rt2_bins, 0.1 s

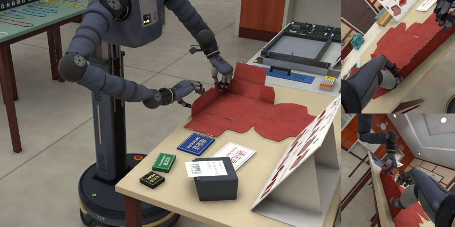R 390 -108 869, 28 65 -70, 20 68 71, 50, tips 15 14 124, 21 79 126, 4 80 125, -12 80 121, -28 82 110. L 419 89 844, 2 -1 -100, -97 25 -2, 0, tips 16 -40 123, 20 -53 126, 5 -50 123, -12 -47 122, -28 -49 110. Base. Camera 1098 -1535 1624, -44 77 -46, 87 50 1

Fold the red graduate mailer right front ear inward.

0 128 128 128 128 128 128 123 128 128 128 128 128 128 128 128 128 128 128 128 128 128 128 128 128 128 128 128 128 254 128 128 128 128 128 128 128 128 128 128 128 128 128 128 128 128 128 128
